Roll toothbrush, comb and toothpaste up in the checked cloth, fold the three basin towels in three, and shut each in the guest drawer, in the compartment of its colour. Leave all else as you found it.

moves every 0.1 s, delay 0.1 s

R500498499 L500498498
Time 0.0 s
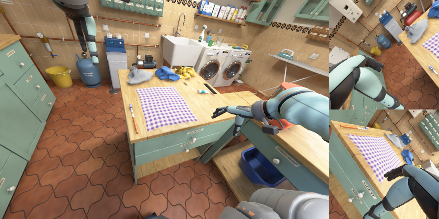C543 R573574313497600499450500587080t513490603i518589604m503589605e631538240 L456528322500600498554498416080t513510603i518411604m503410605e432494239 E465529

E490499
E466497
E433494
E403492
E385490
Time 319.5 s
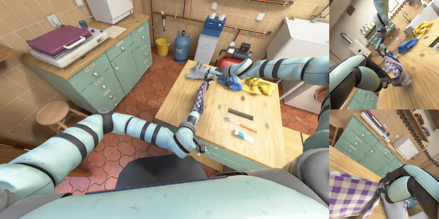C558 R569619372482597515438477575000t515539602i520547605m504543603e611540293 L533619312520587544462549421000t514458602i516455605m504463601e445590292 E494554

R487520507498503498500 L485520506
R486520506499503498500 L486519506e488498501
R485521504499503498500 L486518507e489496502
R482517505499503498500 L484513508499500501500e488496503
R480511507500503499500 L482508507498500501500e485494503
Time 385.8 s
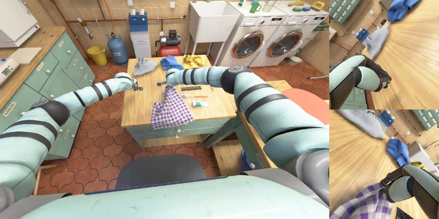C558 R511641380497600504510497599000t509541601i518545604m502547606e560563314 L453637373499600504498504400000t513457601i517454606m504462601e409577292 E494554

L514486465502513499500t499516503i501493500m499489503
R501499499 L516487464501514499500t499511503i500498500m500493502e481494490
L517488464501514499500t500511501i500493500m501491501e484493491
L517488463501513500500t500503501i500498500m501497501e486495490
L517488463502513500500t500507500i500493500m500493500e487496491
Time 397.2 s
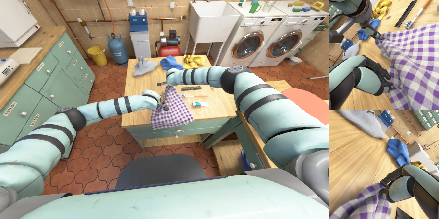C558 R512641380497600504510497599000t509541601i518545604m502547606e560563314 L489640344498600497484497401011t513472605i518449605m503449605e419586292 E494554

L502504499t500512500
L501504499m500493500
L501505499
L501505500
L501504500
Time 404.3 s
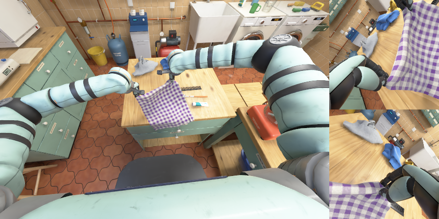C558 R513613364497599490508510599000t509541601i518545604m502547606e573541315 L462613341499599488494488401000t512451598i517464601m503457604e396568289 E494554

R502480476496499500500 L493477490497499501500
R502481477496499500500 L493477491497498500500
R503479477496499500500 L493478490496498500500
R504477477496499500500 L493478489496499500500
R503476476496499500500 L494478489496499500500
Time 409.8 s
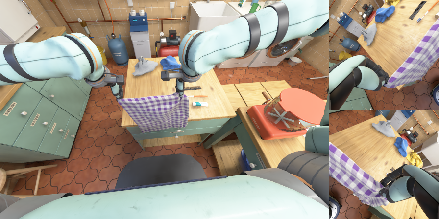C558 R516582314498596471501529596000t509541601i518545604m502547606e588511302 L456583314499595468500468405000t512451598i517464601m503457604e386538284 E494554

R498510520504500500500 L498510521504500500500e503518504
R498510520504500500500 L498509520504500500500e503516503
R498510520504500500500 L497508518504500500500e502514502
R498511519504500501500 L498510518504500500500e503515503
R497511519504500501500 L498511520504499500500e504516503
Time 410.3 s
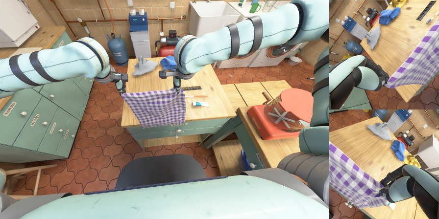C558 R515589326498597476501524597000t509541601i518545604m502547606e586516305 L454589325499597474500474403000t512451598i517464601m503457604e387545285 E494554

R497511520504501500500 L499512521504499500500
R497513519504501500500 L499515520504499500500
R497515518504501501500 L498516519504499500500
R497515519504501501500 L498515519504499500500
R498515518504501500500 L498514519504499501500
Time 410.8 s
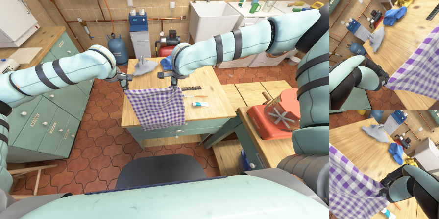C558 R513597337497598483503517598000t509541601i518545604m502547606e583524309 L453598337500598480502480402000t512451598i517464601m503457604e390554287 E494554

R500515517504501500500 L498514519505499501500
R499515517504501500500 L498515518505499500500
R498515519504501501500 L497514518504499500500
R497518520504502501500 L497517518504498500500
R498521519504503500500 L498520519504498500500
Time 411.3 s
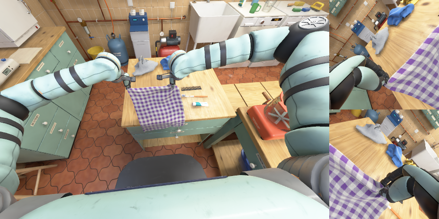C558 R512607349497599489505511599000t509541601i518545604m502547606e579532312 L452607349499599487504487401000t512451598i517464601m503457603e393562288 E494554

R499522518504502500500 L499522519504498500500
R499521518504502500500 L499522519504498500500
R499520519504502500500 L499522519504498500500
R500519519504502501500 L498522519504498500500
R499518515 L498520515503498500500
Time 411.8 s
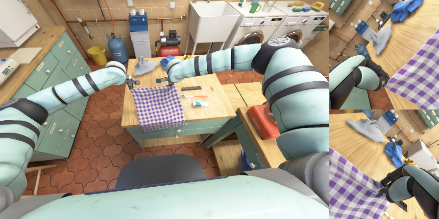C558 R511620360497600495509505599000t509541601i518545604m502547606e574543315 L451620360500600493508493401000t512451598i517464601m503457603e398570289 E494554

R499517511503501500500 L499517511502499500500
R499517510 L499515509503500500500
R499516509502500500500 L499515509
R498515509 L499515509502500500500
R498515510502500500500 L500515509502500500500
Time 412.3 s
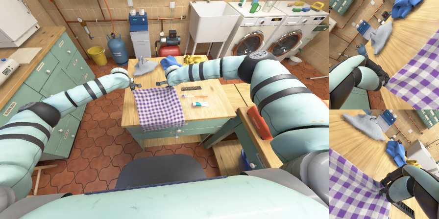C558 R511630367497600499510502599000t509541601i518545604m502547606e569552315 L450630367500600496509496400000t512451598i517464601m503457603e403576290 E494554

R498514509503500500500 L501514508503500500500
R500514506503500501500 L501513506503500500500
R500514505503500500500 L500513504503500501500
R499513504503500500500 L500511504
R500508502 L500506502
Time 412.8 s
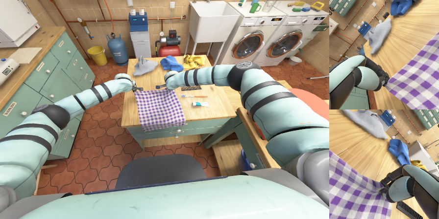C558 R510639372497600503510498599000t509541601i518545604m502547606e564559314 L450639371499600500509501400000t512451598i517464601m503457603e408580290 E494554

L500501500501500500500
L500498499
hold
R500498499
hold
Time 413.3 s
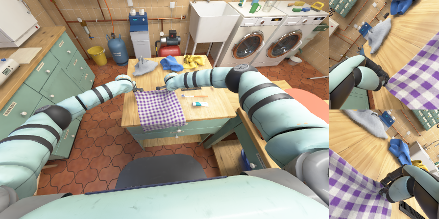C558 R510641373497600504510497599000t509541601i518545604m502547606e564562314 L450640372499600501509501400000t512451598i517464601m503457603e409581290 E494554

hold
hold
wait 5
R503500501499501500500e495499500 L502500503499499500500
R505501504497502500500 L504502508497498499500
R505501506496503500500 L505502510496498499500
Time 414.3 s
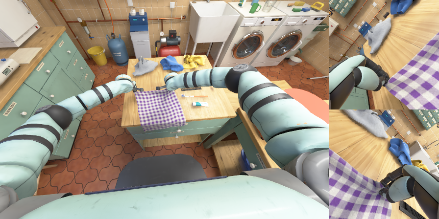C558 R510641373497600503511497599000t509541601i518545604m502547606e563561314 L451640373499600501510501400000t512451598i517464601m503457603e410581291 E494554

R506502506496503501500 L505501510496498500500
R506502506497503501500 L505501511497498500500
R505502505497503500500 L505501511497497500500
R505501505497503500500 L504502510497497500500
R505501505497504500500 L504502510497498500500
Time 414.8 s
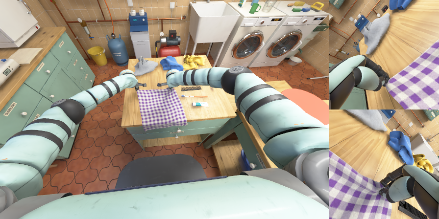C558 R513643377496600496516505599000t509541601i518545604m502547606e560563314 L453643379500600493514493401000t512451598i517464601m503458603e421580296 E494554

R505502504497504500500 L504503510497498500500
R504503504497503500500 L504503508498498499500
R503501502 L503501503
hold
hold
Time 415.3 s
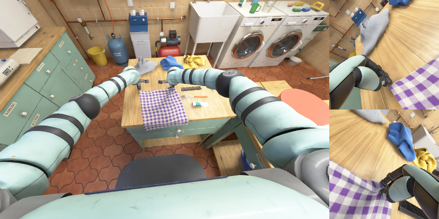C558 R515645379495599490522511597000t509541601i518545604m502547606e556566313 L455645384502599488517487402000t512451598i517464601m503458603e434577299 E494554

hold
hold
hold
hold
hold
L500497497
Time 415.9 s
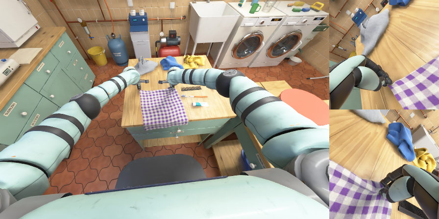C558 R515645379495599491522510597000t509541601i518545604m502547606e557566313 L455645384501599488517488402000t512451598i517464601m503458603e434578299 E494554

hold
hold
hold
hold
R500499500 L500498501
R501499501 L500498504501500501500
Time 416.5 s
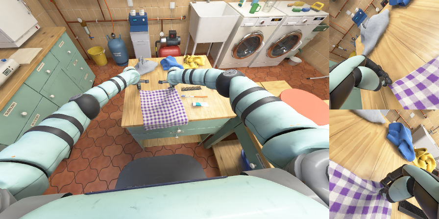C558 R515645379495599491522510597000t509541601i518545604m502547606e557566313 L455645384501599488517488402000t512451598i517464601m503458603e433578299 E494554

R501499501 L500498506503500501500
R501499501i498488495 L500498505
R500498500t505509496i498492496m502493496 L500498502t503497498i500503498m500502498
R500497499t504497501i499498499m502498498 L501497499501500500500t501509504i500495502m500498501
R500497500t503485503i500508501m501506499 Lt501522507i501484504m500490502
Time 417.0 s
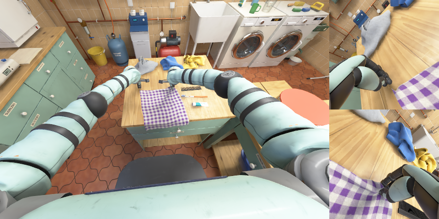C558 R515645381495599490522510597000t509541601i517545604m502547606e555567313 L455646387501600490517490402000t512451598i517464601m503458603e441576300 E494554

Rt504488503i500504501m501502499 Lt501519507i500488504m500494502
R500498499t505482503i500510501m501507499 L499497498t501524506i501483504m500490501
R500497500t502492502i500504501m500503500 Lt501520507i501487505m500495502
R500497500t500491500i500508500m500507500 Lt501525507i501481505m500489502
R501496500t499498500i500502500m500502500 L500495497t501521507i501485505m500494502
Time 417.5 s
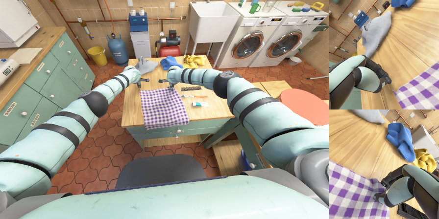C558 R515645382495599490522510597016t514525605i518553605m504553605e554567313 L455645388501600491517491402000t512453597i517463600m503454603e441576300 E494554

R502491499501499500500t499494500i500506500m500507500 L499489496501500501500t501526507i501479505m500488502
R502484498503498500500t500499500i500501500m500502500 L498483495503500501500t501520507i501484506m500496501
R502481497503498500500t500494500i500507500m500507500 L498480494503500500500t502515503i500488502m500494500
R502480497503498500500t500499500i500501500m500501500 L498481494503500500500t501505501i500497501m500498500
R502480498503498500500t500493500i500507500m500506500 L498481495503500500500t501509500i500492500m500492500
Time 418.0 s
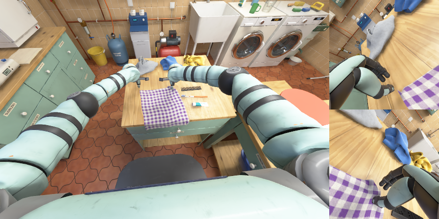C558 R516640382496600494520507598027t513520605i518559605m503559605e559563314 L455639387500600494518494402017t512475604i518446605m503445605e431576300 E494554

R503482498502498499500t500493500i500507500m500506500e507487503 L498482496502500500500t500512500i500489500m500489500e487494501
R502488498 L499489497501500500500
Rm500504500 Lt500507500
Ri500501500 L500498499
R500499499501500500500
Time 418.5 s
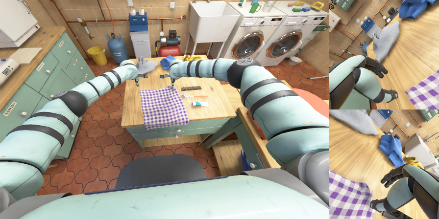C558 R517633382497600497517504598043t513512605i518567605m503567605e563557315 L454633386500600498518498402042t512488604i518433605m503433605e424574299 E494554

hold
hold
R511496498500498500500 L495494484503502500500i500499500
R521495498500496500500 L490491470507505501500t500501500m500499500
R524495498501495500500 L488491465508506501500
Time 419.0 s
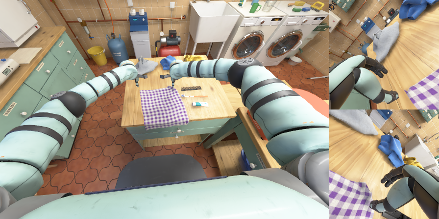C558 R519633382497600497516503599044t513511605i518568605m503568605e565556315 L453632384499600500516500401044t513489604i518433605m503432605e419574297 E494554

R525495498501495500500 L488491465507505500500t500501500i500499500
R525496498500496501500 L489491466507505500500t500501500
R526497498500496501500t500499500i500501500 L489491467507506500500t500501500i500499500m500499500e467499477
R526496499501496500500 L489491467506506500500
R525495500501496500500e516494496 L489492466506506500500t500501500i500499500m500498500
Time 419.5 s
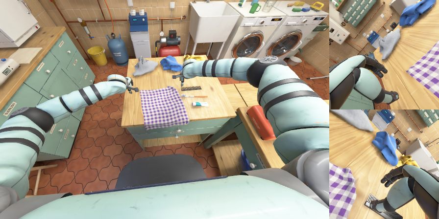C558 R533631381496600498507502600044t513511605i518568605m503568605e579554313 L446627367499599515506515401046t513490604i518431605m503431605e397577285 E494554

R524495499501495500500 L488492466507506500500t500501500
R524495498501495500500m500501500 L486491466507506501500t500502500i500498500
R525495497500496500500 L487491466507506500500
R523495496500496500500 L488492469507505500500t500501500
R514497497 L493495480504503500500
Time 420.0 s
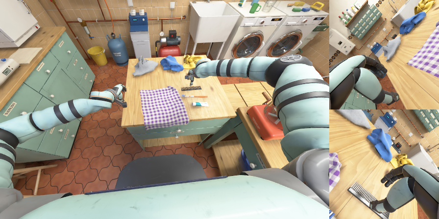C558 R547629381497600500499500600045t513511605i518568605m503568605e589551309 L439623349501596529495529404049t513492604i518430605m503430605e381575269 E494554

R505498498 L498498493501501500500
R501499499
hold
hold
hold
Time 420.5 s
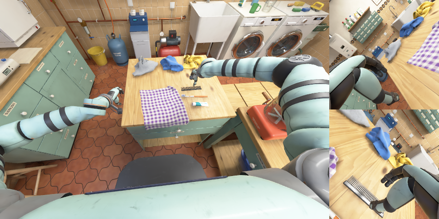C558 R551629380497600500496500600045t513511605i518568605m503569605e592550308 L437622345502595532492532406050t513492604i518429605m503430605e378575264 E494554

hold
hold
hold
hold
Rt500497500i500503500m500496499
Rt500491501i498510501m500485491
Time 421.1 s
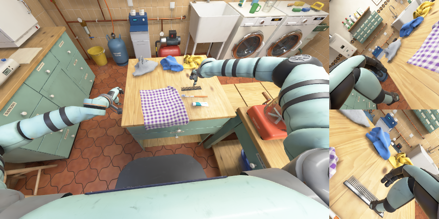C558 R551629380497600500496500600045t513510605i518569605m503569605e592550308 L437622345502595532492532406050t513492604i518429605m503430605e378575264 E494554

Rt500484500i496516500m501473477
Rt500482499i496515499m502473465
Rt500487498i497511498m502482470
R500498499m501493482
Rm500498493
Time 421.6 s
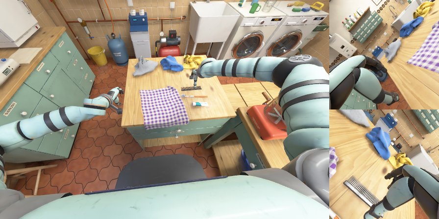C558 R551629380497600500496500600058t513491604i513587605m505537570e592550308 L437622345502595532492532406050t513492604i518429605m503430605e378575264 E494554

Rm500499495
R500500499t500503501i499497501m500500496
R500505499
R501511501t500510502i500490502m500500497
R502513502t500503501i500496500m500500499
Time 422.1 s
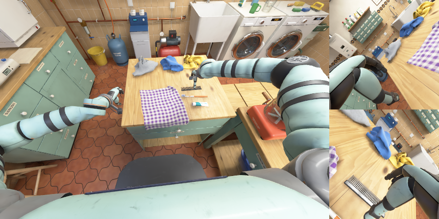C558 R550631381497600500496500600055t513492604i512584605m505536563e592551308 L437622345502595532492532406050t513492604i518429605m503430605e378575264 E494554

R501513503t500505499i500495496
R501513503t500506494i500497493
R501512502t500510489i500496492
R500512501t500510487i500492489
R501512500t500508495i500497499
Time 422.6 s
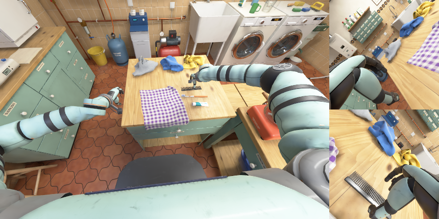C558 R551639383497600499496501600038t513505599i513575599m505536562e588557309 L437622345502595532492532406050t513492604i518429605m503430605e378575264 E494554

R500511500t500507500i501490497m500500498
R500510499t500501497i500499496m500500501
R501509499t500501499i500497498m500501500
R500508499t500506498i500495499m500500498
R501508499t500498498i500501498m500500501
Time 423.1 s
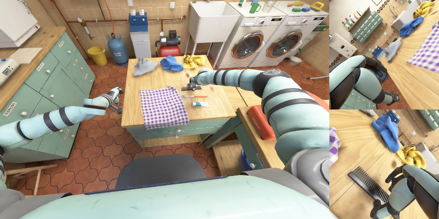C558 R551646383497600499496500600029t513511593i513568594m505537562e585562309 L437622345502595532492532406050t513492604i518429605m503430605e378575264 E494554

R502507498t500502498i500499498m500500501
R501505498t500507496i501494495m500500499
R500504498t500498499i500503499m500500501e494502501
R500504499
R500503500i499506501
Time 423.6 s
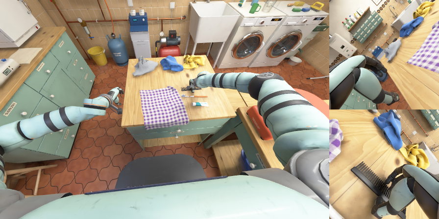C558 R551650383497600500496500600023t513515591i514564590m505536562e583565309 L437622345502595532492532406050t513492604i518429605m503430605e378575264 E494554

Rt499497500
Rt499497500i499502501
hold
Rt500496500
Rt501500500i500498501
Rt501503500i500495501
Rt501504500
Rt501505500
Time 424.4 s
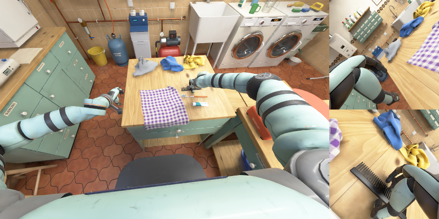C558 R552650384497600500496500600026t513512591i513566591m505536563e583566309 L437622345502595532492532406050t513492604i518429605m503430605e378575264 E494554

Ri501495500
hold
Ri500495500
Rt500501500i500496501
Ri500496501
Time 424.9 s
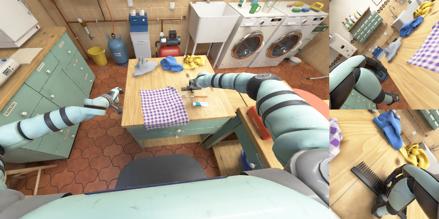C558 R552651384497600500496500600019t513517590i514561591m505536563e583566309 L437622345502595532492532406050t513492604i518429605m503430605e378575264 E494554

Rt500498500i500500501
R500497497t500501499i500498499m500500498
R500493497t500503499i500497499m500500497
R500490499t501505499i501495499
R500489499m500500497
R498488497i501495499m500500497
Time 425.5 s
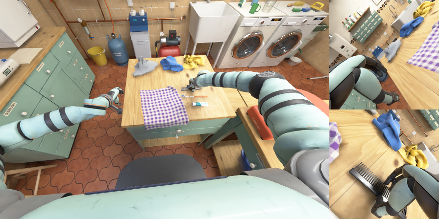C558 R551648383497600500496500600018t514517590i514559591m505536560e584564309 L437622345502595532492532406050t513492604i518429605m503430605e378575264 E494554

R496488495t500505499
R496488496m500500497
R495488496
R494488495
R496490495m500500498
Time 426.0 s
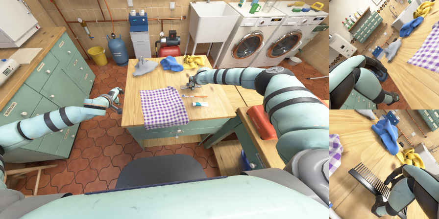C558 R549642382497600500496500600017t514518591i514559591m505536556e586560309 L437622345502595532492532406050t513492604i518429605m503430605e378575264 E494554

R498494497
R499497498
Rm500501498
hold
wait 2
R486497493500499500500
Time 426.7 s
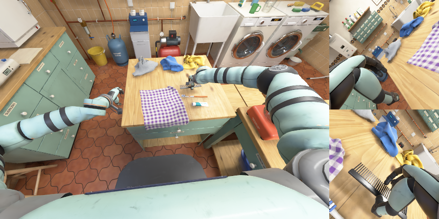C558 R548641381497600500496500600018t514518591i514559591m505537553e587559309 L437622345502595532492532406050t513492604i518429605m503430605e378575264 E494554

R472496487
R468497485500498500500
R467498486e486501505
R466497486500499500500e483500506
R466496486500498500500e484501505
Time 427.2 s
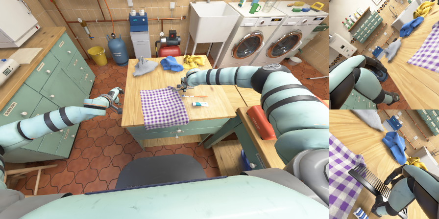C558 R533640375497600500494500600018t514518591i514559591m505537553e583559311 L437622345502595532492532406050t513492604i518429605m503430605e378575264 E494554

R467495486e484501504
R468495485500499500500e483502504
R468496486500498500500e481503504
R467498487e479504504
R466498488500499500500e477504503
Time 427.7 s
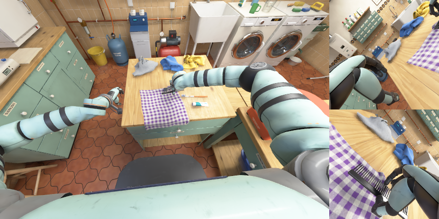C558 R514638369497600500491500600017t514518591i514559591m505537553e574559313 L437622345502595532492532406050t513492604i518429605m503430605e378575264 E494554

R468498488500498500500e477504502
R475502487
R482507488500499501500
R486509489
R488508490501499500500
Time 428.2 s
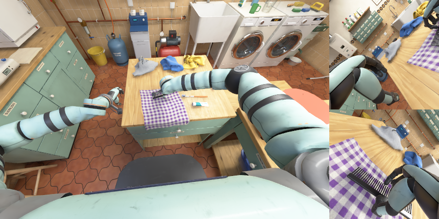C558 R499641363497600499488500599017t514518591i514559591m505537553e564562314 L438622345502595532492532406050t513492604i518429605m503430605e378575264 E494554

R493508493
R499509496
R502510498
R501509498
R501506498 L501498499
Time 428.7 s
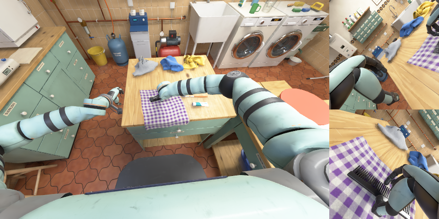C558 R496646360497600500488500599017t514518591i514559591m505537553e560567313 L437622345502595532492532406050t513492604i518429605m503430605e378575264 E494554

R502504499
R501503499
R501503499
hold
hold
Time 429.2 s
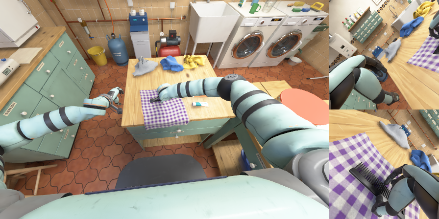C558 R497649360497600500488500599017t514518591i514559591m505537553e560569312 L437622345502595532492532406050t513492604i518429605m503430605e378575264 E494554

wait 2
Rt500506498i501492498
Rt500508497i501490497
Rt500509497
Rt501510497i502489496
Rt500505498i501494498
Rt500500499i501500500
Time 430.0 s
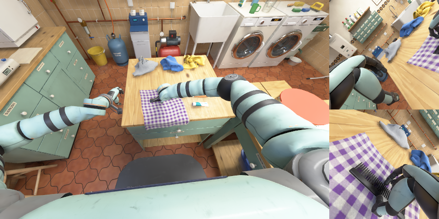C558 R497649360497600500488500599017t514518591i514559592m505537553e560570313 L437622345502595532492532406050t513492604i518429605m503430605e378575264 E494554

Rt500499500i500501500
Rt500498500i500502500
Rt499497500i499503500
Rt499497500i499503500
Rt500498500i499503500m500499503
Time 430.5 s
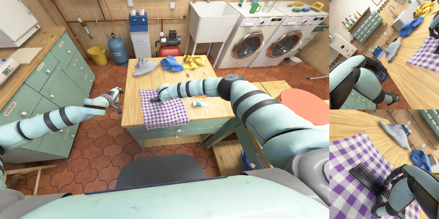C558 R497649360497600500488500599020t513516591i514561592m505537553e560570312 L437622345502595532492532406050t513492604i518429605m503430605e378575264 E494554

Rm500500505
Rt500496500i499505500m500500505
Rt498495500i499506499m500500505
Rt498495500m500500505
Rt500497500i500503500
